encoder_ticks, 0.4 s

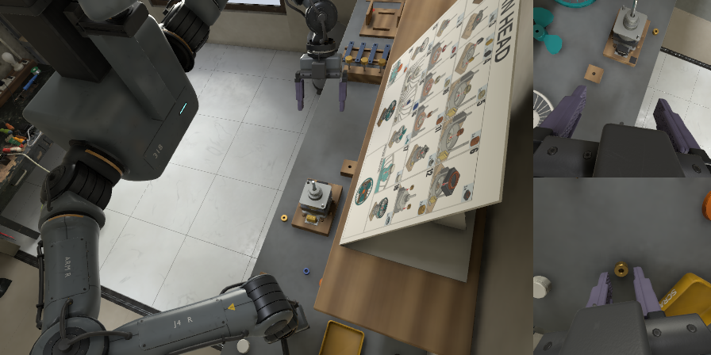R joints 107 49 -126 101 -66 7 10, 481 -323 25, -1 0 -100, 77 64 -1, 32. L joints 126 65 -113 127 -58 26 80, 414 191 218, 9 -50 -86, -98 -17 0, 94. Torso joints 456. Base. Camera 631 -364 907, -34 40 -85, 91 36 -20
3267,2607,618,3199,1295,2126,2161,32,3480,2793,757,3489,1387,2339,2956,94,456,0,0,2048

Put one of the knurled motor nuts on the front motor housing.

3253,2608,622,3195,1300,2117,2159,0,3480,2793,757,3489,1387,2340,2956,94,456,0,0,2048
